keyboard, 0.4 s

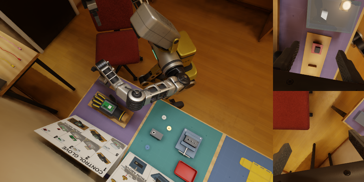R -285 648 723, 0 100 0, 32 0 -95, 110. L -250 928 431, 0 100 0, 53 0 85, 71. Base. Camera 1778, -7 93 36, 100 8 0

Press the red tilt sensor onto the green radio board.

L> d12 f28 s7 q1 x35
